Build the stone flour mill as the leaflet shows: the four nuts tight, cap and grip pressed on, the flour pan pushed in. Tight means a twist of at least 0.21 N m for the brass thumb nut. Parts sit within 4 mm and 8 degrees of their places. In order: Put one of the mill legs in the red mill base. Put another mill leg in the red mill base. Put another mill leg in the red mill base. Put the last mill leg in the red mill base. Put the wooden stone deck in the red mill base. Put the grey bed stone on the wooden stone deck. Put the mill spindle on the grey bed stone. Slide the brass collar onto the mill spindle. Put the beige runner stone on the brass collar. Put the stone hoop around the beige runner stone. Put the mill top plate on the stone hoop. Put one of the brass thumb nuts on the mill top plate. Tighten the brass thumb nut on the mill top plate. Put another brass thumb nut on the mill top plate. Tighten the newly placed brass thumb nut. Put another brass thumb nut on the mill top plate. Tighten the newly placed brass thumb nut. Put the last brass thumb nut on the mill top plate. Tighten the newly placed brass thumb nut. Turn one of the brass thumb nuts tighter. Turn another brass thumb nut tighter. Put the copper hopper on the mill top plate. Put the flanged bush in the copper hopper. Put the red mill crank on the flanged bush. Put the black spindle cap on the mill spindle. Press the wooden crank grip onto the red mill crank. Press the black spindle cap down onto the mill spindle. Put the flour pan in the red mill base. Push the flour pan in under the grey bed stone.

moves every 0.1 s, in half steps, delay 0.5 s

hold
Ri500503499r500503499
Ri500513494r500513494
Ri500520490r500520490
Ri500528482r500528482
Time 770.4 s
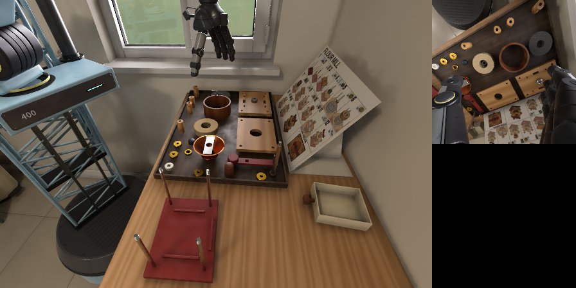C540 R489561437500600500559500581152t500408676i530590678m500590678r470590678e401426402

Ri500522485r500522485
Ri500515489r500515489
Ri500507494r500507494
hold
Ri500501499r500501499
R496500498500498500500t500504500m500497500
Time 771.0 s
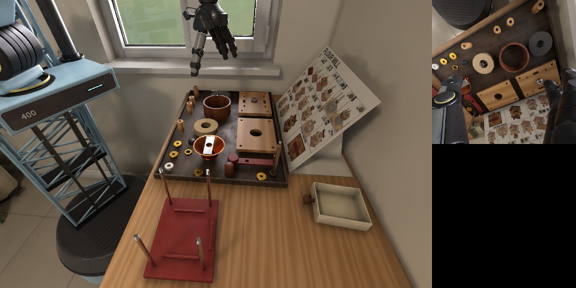C540 R489561437500600500559500581152t500407676i530614666m500590678r470614666e401426402

R493502495500496500500t500507500m500493500
R487510490500490500500t500510500m500490500
R477518485500482500500t500511500m500490500
R471524480500476500500t500510499m500490499
R465528477500474500500t500508499m500489499
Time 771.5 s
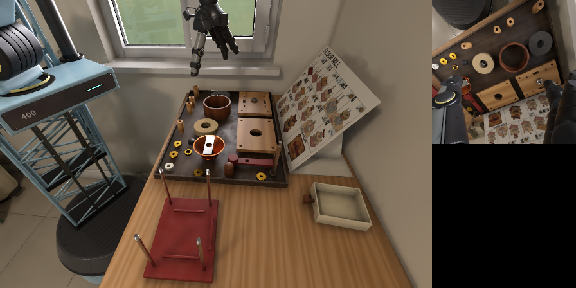C540 R489561437500600500559500581152t500407676i530621660m500590678r470621660e401426402

R466530474500472500500t500506499m500489499
R466530474500470500500t500506500m500490500
R464528472500470500500t500507500m500490500
R464528472500472500500t500508500m500489500
R464530472500472500500t500508500m500488500
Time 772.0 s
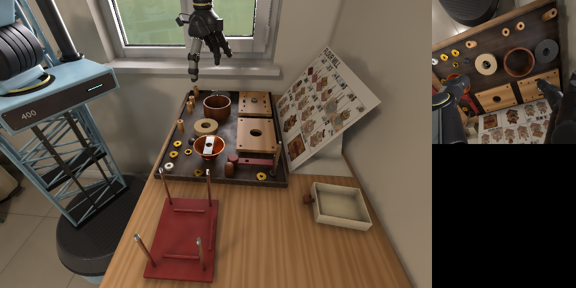C540 R484565433500600500547500588129t500422676i530623659m500575678r470623659e400425401

R464532472500470500500t500509500m500488500
R463534473500470500500t500509500m500488500
R461534475500472500500t500509500m500488500
R464532475500472500500t500509500m500488500
R466530474500470500500t500509500m500488500
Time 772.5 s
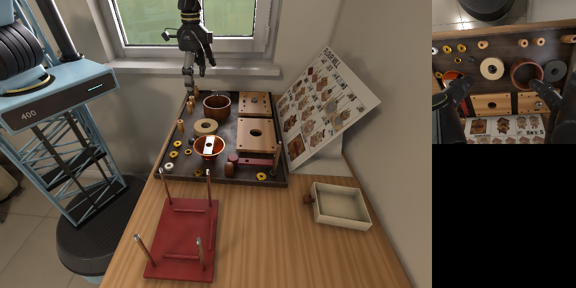C540 R475573427500600500522500598104t500431676i530623659m500559678r470623659e398424397

R467530472500470500500t500509500m500495500
R466530474500472500500t500509500m500495500
R469528474500474500500t500510500
R470526478498476501500t500511500
R476520483498480501500t500512500
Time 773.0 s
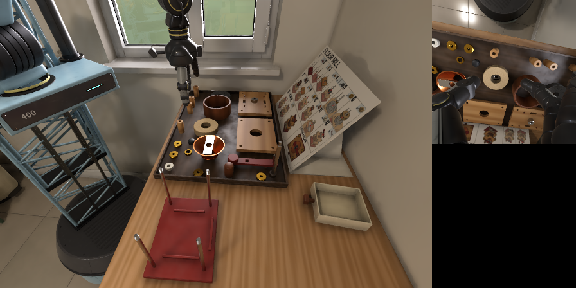C540 R466582420501600500496500600075t500443676i530623659m500541678r470623659e397424392

R484514490500486500500t500503499i500501499m500493499r500501499
R491508492t500512497i500498501m500479494r500498501
Rt500502500i500502498m500501501r500502498
Rt500503501i500505496m500507502r500505496
Rt500499501i500503497m500512503r500503497
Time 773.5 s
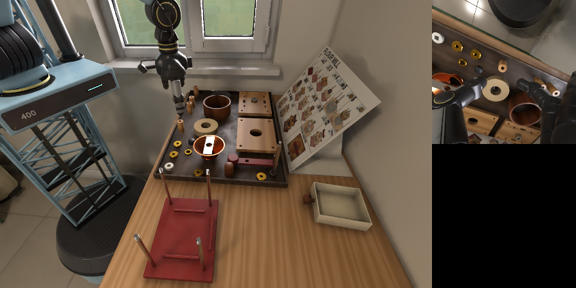C540 R458589414500600500472500596055t500456676i530623659m500535678r470623659e398425388

Ri500504496r500504496
hold
hold
hold
hold
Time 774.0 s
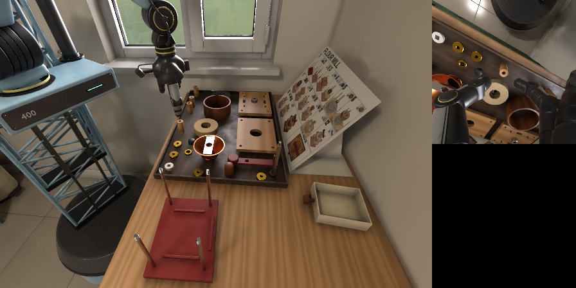C540 R457591412500600500468500595045t500463676i530622659m500532678r470622659e398425387

hold
R500506500
R501512502
R504524502
R505534503
R504544505
R503548503
R501546502
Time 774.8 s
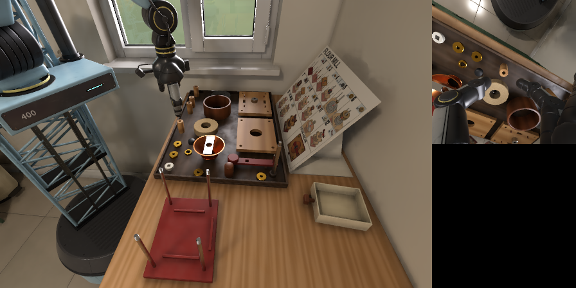C540 R457591412500600500468500595048t500463676i530625657m500534678r470625657e398425387

R503540500
R500530500
R501518502
R500508500
hold
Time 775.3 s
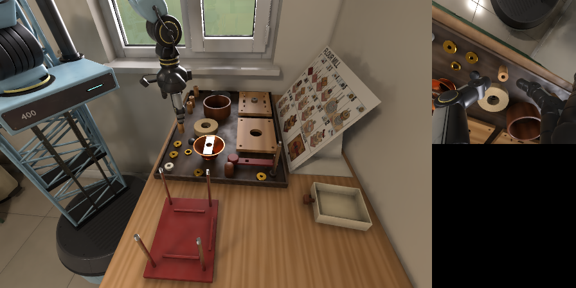C540 R458600413500600500468500595048t500463676i530625657m500534678r470625657e407430388

hold
hold
R497502497t500503500m500497500
R496502495t500505500m500495500
hold
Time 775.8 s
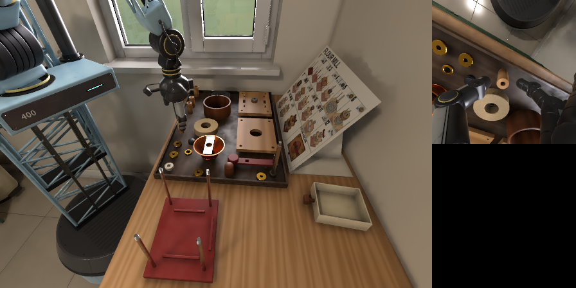C540 R458607413500600500468500595048t500463676i530625657m500534678r470625657e414434389

Rt500505500m500495500
R500500500t500505500m500495500
Rt500505500m500495500
Rt500505500m500495500
Rt500505500m500495500
Rt500504500m500495500
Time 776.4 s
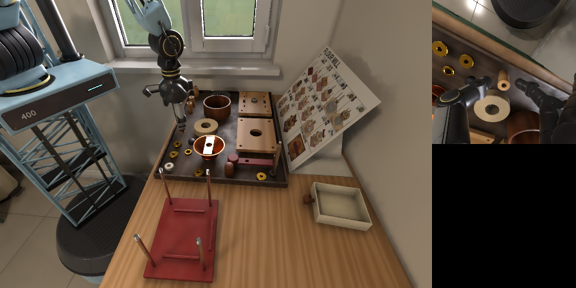C540 R458608413500600500468500595040t500467676i530625657m500530678r470625657e414434389

Rt500504500m500495500
Rt500504500m500495500
Rt500504500m500495500
Rt500501500m500497499
Rt500505498i500496504m500490496r500495504
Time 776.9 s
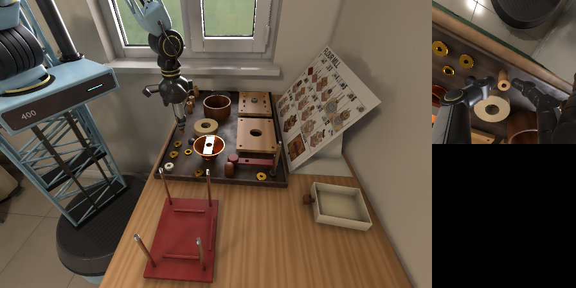C540 R458608413500600500468500595027t500473676i530625657m500524678r470625657e414434389

Rt500509496i500493506m500484493r500493506
Rt500511496i500493506m500483493r500493506
Rt500511496i500492506m500483493r500492506
Ri500492506r500492506
Ri500492506r500492506
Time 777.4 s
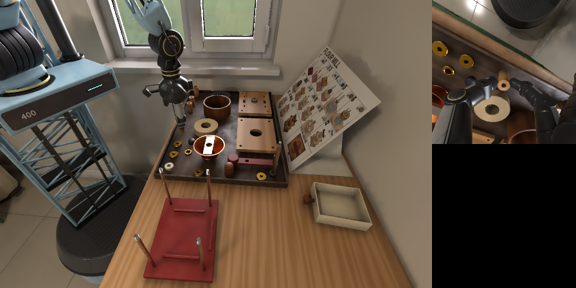C540 R458607413500600500468500595020t500477676i530625657m500519679r470625657e414434389

Ri500492505r500492505
Ri500492505r500492505
Ri500492505r500492505
Ri500492505r500492505
R500498500i500493504r500492504
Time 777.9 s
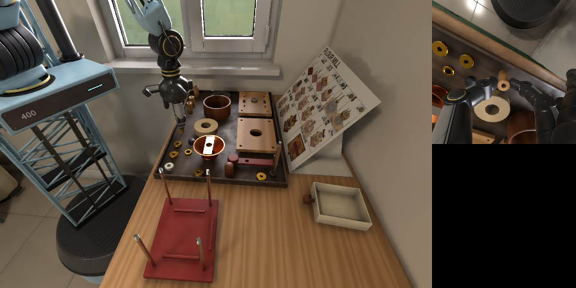C540 R458608413500600500468500595017t500478675i530615665m500518677r470614665e414434389

R498490501
R498480501
R500462497i500498501r500497501
R502446490
R504430479500506500500
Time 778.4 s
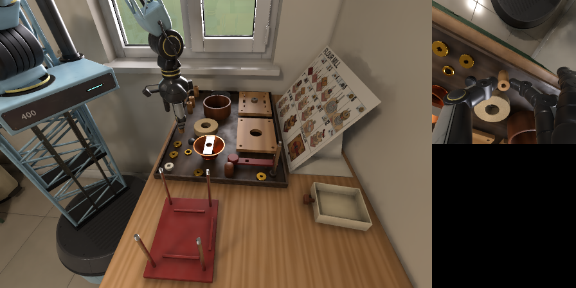C540 R458608413500600500468500595017t500478675i530603673m500518677r470603673e414434389

R502426465500512500500
R504434445500518500500
R504444429501522502500
R506454418500526503500
R506460415498528501500
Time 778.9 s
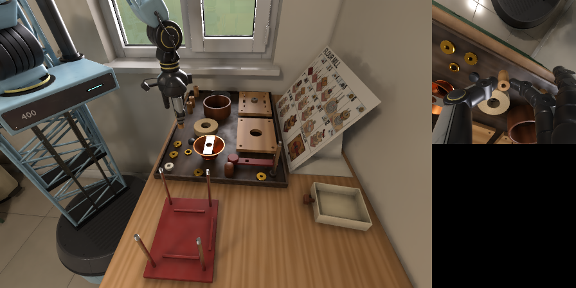C540 R458600412501600500468500595017t500478675i530598675m500518677r470596676e407430387

R503466418500530500500
R501468419500528500500
R499468416498528501500
R499466413498528501500
R497468414500528500500
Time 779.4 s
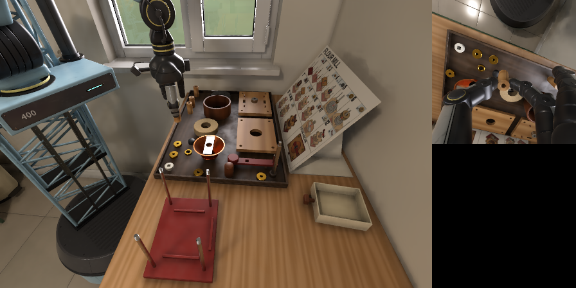C540 R459584398500600500483500599017t500478675i530598675m500518677r470595676e391423382

R496468416500528500500
R497466417498528501500
R500466418498528501500
R503468415498528501500
R505472414500526500500
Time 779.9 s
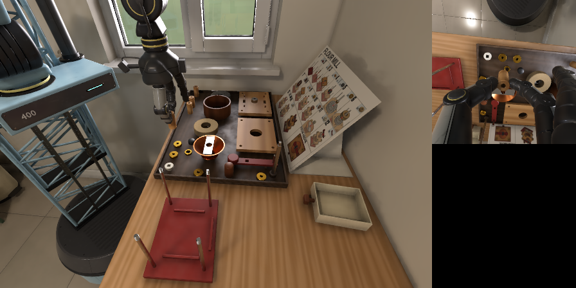C540 R459576376500600500509500600017t500478675i530598675m500518677r470595676e382420379

R503482412500520500500
R505492414498512501500
R505504421497506500500
R504512435
R502512455
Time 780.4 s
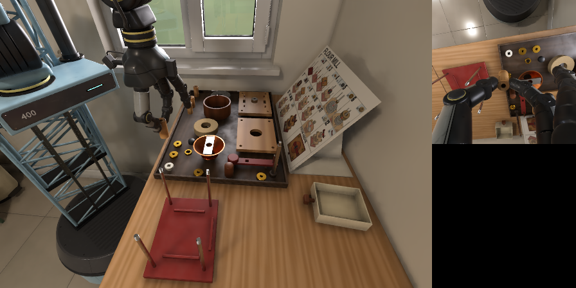C540 R459567355500600500534500594017t500478675i530598675m500518677r470595676e377419377

R500508472500500500500
R500502487
hold
hold
hold
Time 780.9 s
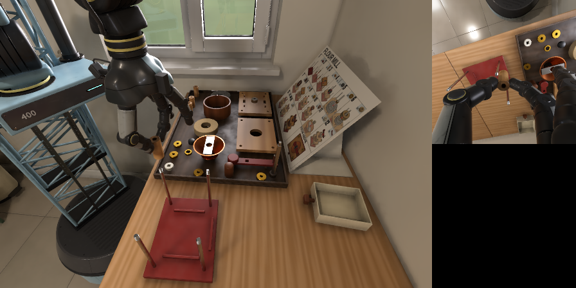C540 R460566334500600500543500590017t500478675i530598675m500518677r470595676e379422369

hold
R502506499
R503510497
R505514496
R503512497
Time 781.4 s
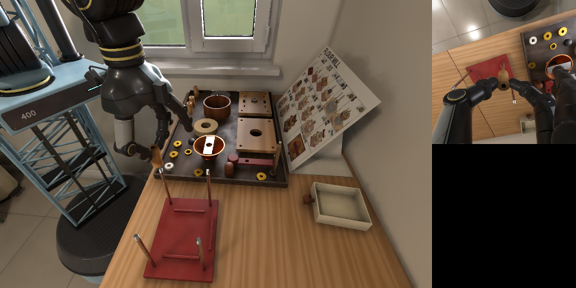C540 R460567331500600500543500590017t500478675i530598675m500518677r470595676e380423367

R503508500
hold
hold
hold
hold
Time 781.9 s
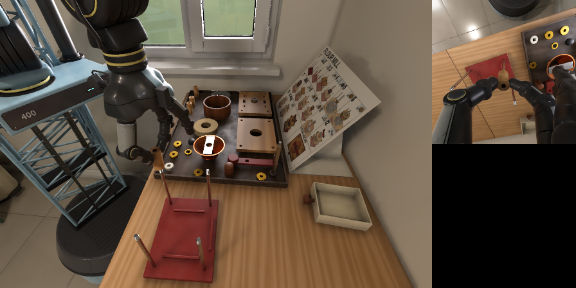C540 R461569330500600500543500590017t500478675i530598675m500518677r470595676e381423366

R498502501
R498504501
R498506501
R500506500
R500506500
R500506500
R500506500
R499506498
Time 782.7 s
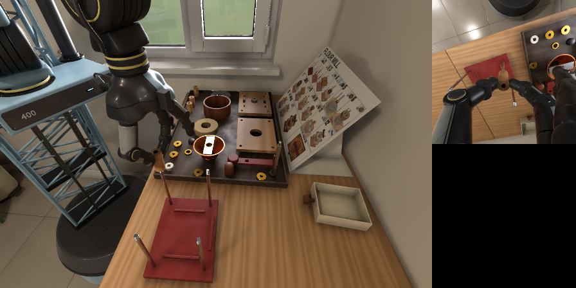C540 R461570330500600500543500590017t500478675i530598675m500518677r470595676e382424365

R499506498
R500506500
R501506502
R501506502
R498506501
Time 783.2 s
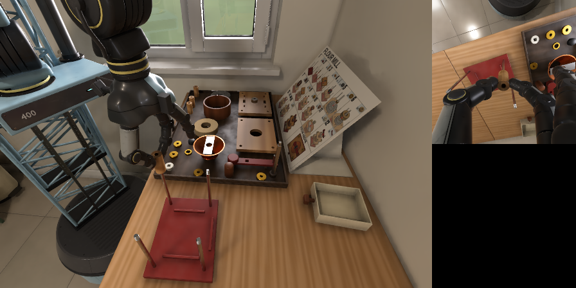C540 R461572330500600500543500590017t500478675i530598675m500518677r470595676e383424364

R497506500
R499506498
hold
R500502500
hold
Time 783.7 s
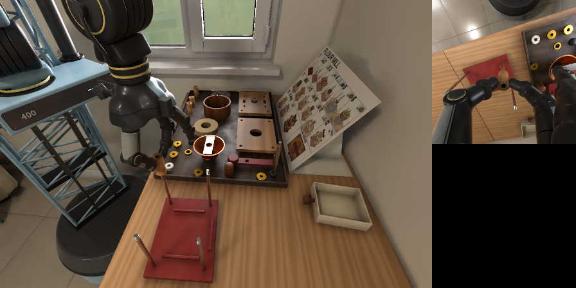C540 R461573330500600500544500590017t500478675i530598675m500518677r470595676e383425364

hold
hold
R500502500
R500508500
R500512500
R500512500
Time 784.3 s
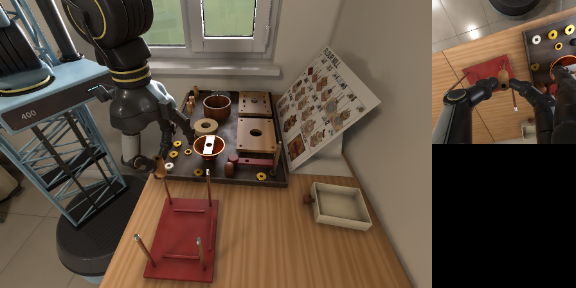C540 R461575330500600500543500590017t500478675i530598675m500518677r470595676e384425363

R500512500
R501512502
R501512502
R500512500
R500512500t500511496i500499500m500484494
R500512500
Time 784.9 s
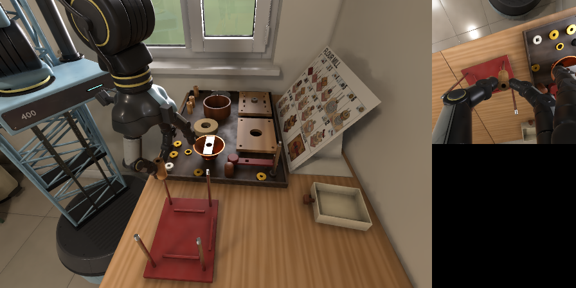C540 R461577330500600500543500590017t500478675i530598675m500518677r470595676e385426362

R500512500
R500512500i500498501
R500512500
R500512500
R501512502
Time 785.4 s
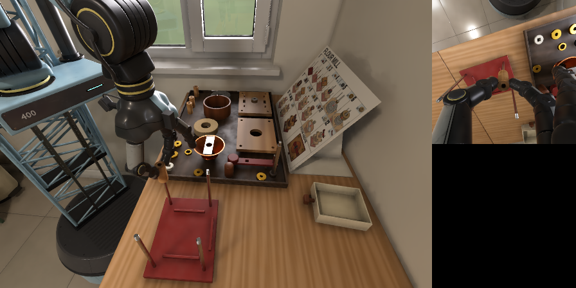C540 R461580330500600500543500590017t500478675i530597676m500518677r470595676e387427361

R501512502
R501512502
R501512502
R500512500
R500512500
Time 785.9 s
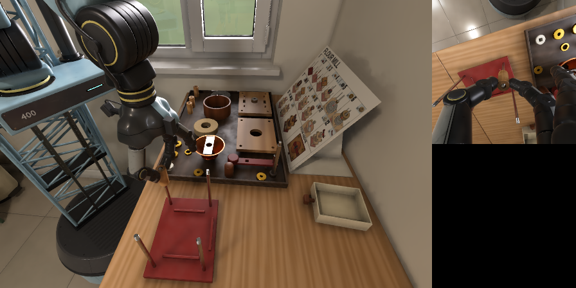C540 R461583330500600500544500590017t500478675i530595677m500518677r470595676e388428359

R500512500
R498512501
R498512501
R498510501
R500512500
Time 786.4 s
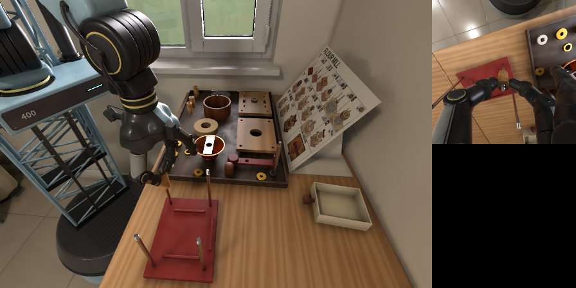C540 R461586330500600500543500590017t500478675i530595677m500518677r470595676e390430358

R500512500
R500512500
R500512500
R500512500
R500514500
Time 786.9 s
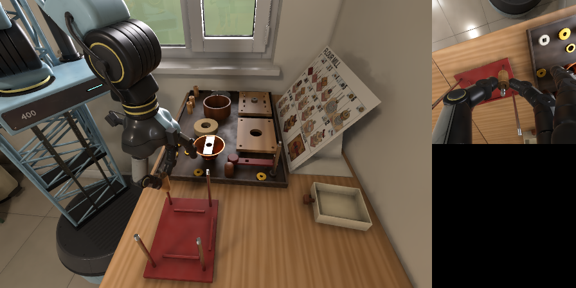C540 R460589330500600500543500590017t500478675i530595677m500518677r470595676e392431357

R502512499
R502512499
R503510500
R500510500
R500512500
